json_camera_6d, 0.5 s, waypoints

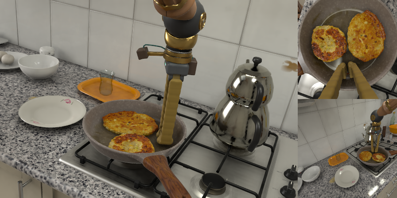R 44 97 884, -11 89 45, -4 -45 89, 5. Camera 1444, 11 -89 -45
{"arm": {"position": [0.044, 0.097, 0.884], "rotation": [-0.993, -0.083, -0.084, -0.037, -0.454, 0.890], "gripper": 0.005}}

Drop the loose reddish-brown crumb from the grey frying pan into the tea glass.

{"arm": {"position": [0.053, 0.100, 0.884], "rotation": [-0.991, -0.065, -0.120, -0.077, -0.456, 0.887], "gripper": 0.011}}
